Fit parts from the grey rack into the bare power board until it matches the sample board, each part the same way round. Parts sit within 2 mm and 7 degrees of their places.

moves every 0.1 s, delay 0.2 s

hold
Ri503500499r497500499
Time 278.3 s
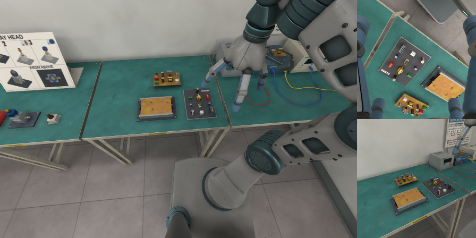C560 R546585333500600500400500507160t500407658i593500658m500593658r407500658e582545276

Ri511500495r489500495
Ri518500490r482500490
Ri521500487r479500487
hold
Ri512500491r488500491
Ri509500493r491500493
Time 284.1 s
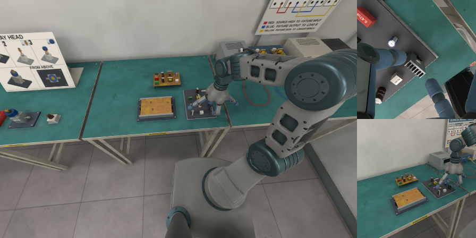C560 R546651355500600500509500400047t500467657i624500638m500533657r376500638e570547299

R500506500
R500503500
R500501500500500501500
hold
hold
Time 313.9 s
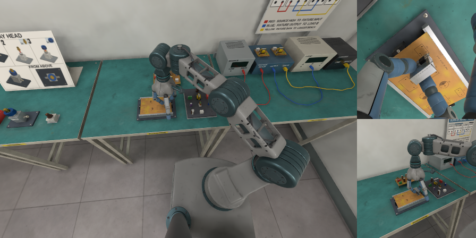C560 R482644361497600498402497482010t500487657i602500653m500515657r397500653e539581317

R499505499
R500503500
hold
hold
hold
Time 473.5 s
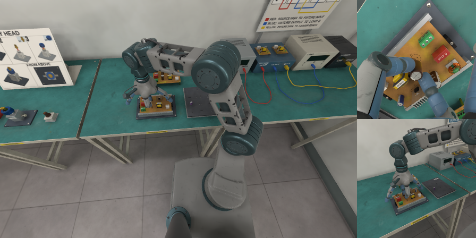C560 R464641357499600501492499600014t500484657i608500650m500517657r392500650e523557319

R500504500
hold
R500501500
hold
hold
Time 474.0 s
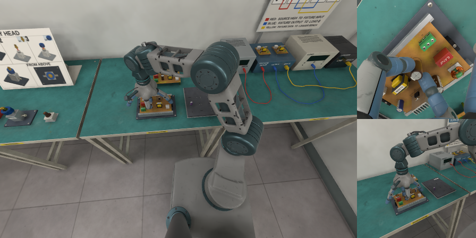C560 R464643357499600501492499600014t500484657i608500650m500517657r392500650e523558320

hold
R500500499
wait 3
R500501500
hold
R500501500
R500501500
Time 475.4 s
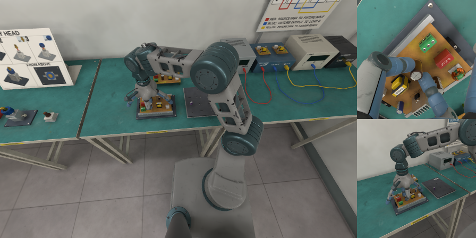C560 R464644357499600501492499600014t500484657i608500650m500517657r392500650e523558320

R501502500
hold
R500501500
R500501500
hold
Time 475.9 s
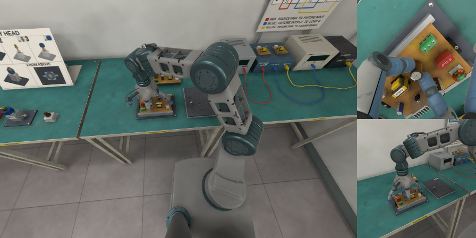C560 R464645357499600501492499600014t500484657i608500650m500517657r392500650e523558320

Ri499500501r501500501
R500501500
hold
Rt500501500i501500499m500498500r499500500
Ri502500498m500498499r498500499
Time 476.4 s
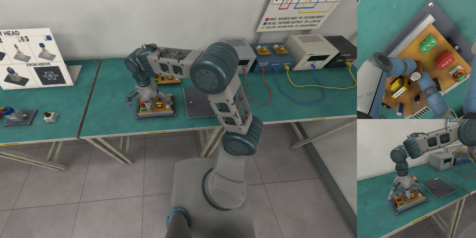C560 R464645357499600501492499600008t500486656i607500651m500513656r393500651e523558320

Ri503500498r497500498
Ri502500499m500498499r498500499
Rt500501500i500500501m500499500r501500500
Rt500499500i498500501m500501500r502500501
Rt500496500m500503500
Rt500495500m500505500
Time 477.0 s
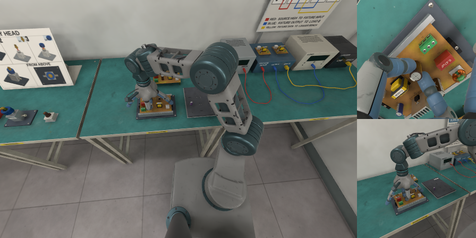C560 R464645357499600501492499600009t500486657i610500650m500514657r391500650e523558320

R500499500
Rt500497500i508500495m500504500r492500495
Rt500498500i511500492m500503500r490500493
Ri512500491m500502501r489500492
Ri509500493r491500493
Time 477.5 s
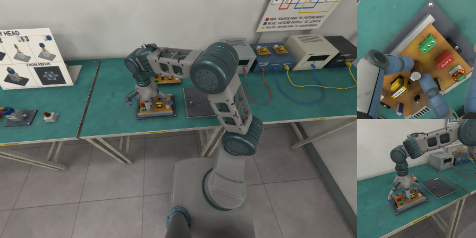C560 R464645357499600501492499600020t500480657i612500648m500519657r388500648e523558320

R500499500t500499501i506500495m500501501r494500495
R500496500r496500496
R500492500i502500498
R500489500
R500487500
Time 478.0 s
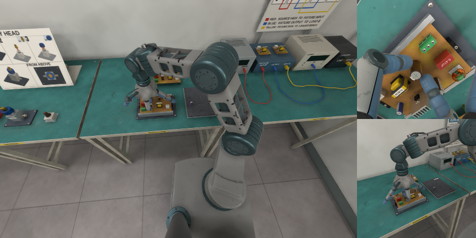C560 R464644357499600501492499600024t500479658i623500639m500521658r377500639e523557320

R500487499
R500489500
R500494500
hold
hold
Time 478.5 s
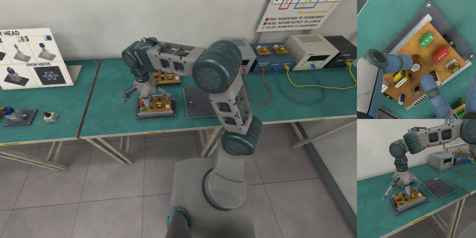C560 R464638357499600501492498600024t500478658i624500638m500521658r376500638e524556319

R500497500499499499500t500495500m500505500
R500495500t500483500m500517500
R501491500499500499500t500476500m500528500
R502487500t500472500m500533500
R504484501t500477499
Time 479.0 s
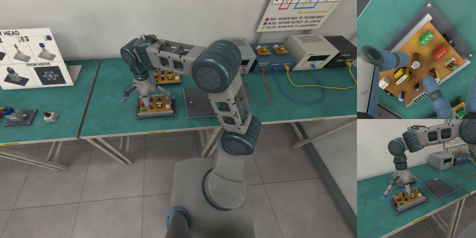C560 R464635357500600500491500600054t500463658i624500638m500536658r376500638e524556319

R508482501
R513481500
R517480501
R523481501
R528482501
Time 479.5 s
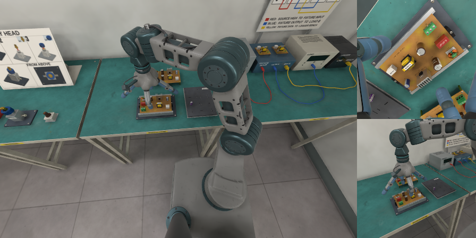C560 R469626357500600500491500600100t500440657i624500638m500559658r376500638e529553317

R533483500
R538485500
R542488500
R544489501
R544491501
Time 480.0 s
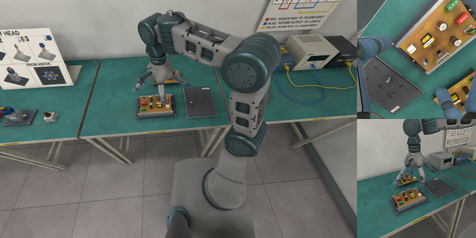C560 R487618357500600500491500600100t500440657i624500638m500559658r376500638e543548312

R543493502
R539496502
R533497501
R524498500
R516499500
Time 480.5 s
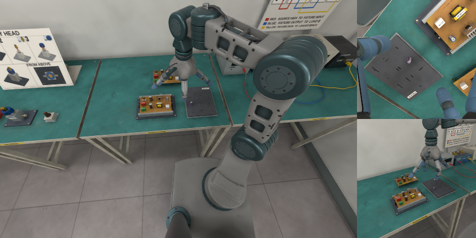C560 R508614358500600500491500600100t500440657i624500638m500559658r376500638e557546304

R508500501
hold
hold
hold
hold
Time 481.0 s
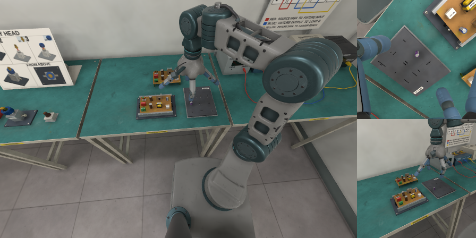C560 R513614358500600500491500600100t500440657i624500638m500559658r376500638e559546303

hold
hold
hold
hold
hold
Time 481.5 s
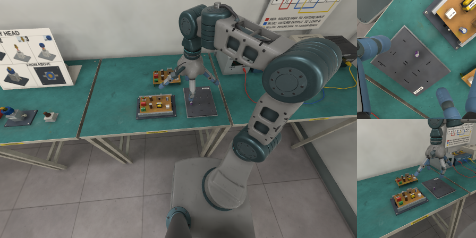C560 R513614358501600500491500600100t500440657i624500638m500559658r376500638e559546303

hold
hold
hold
hold
hold
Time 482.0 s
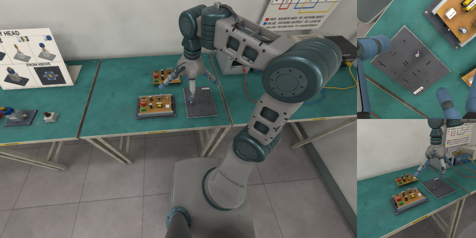C560 R513614358501600500491500600100t500440657i624500638m500559658r376500638e559546303

done
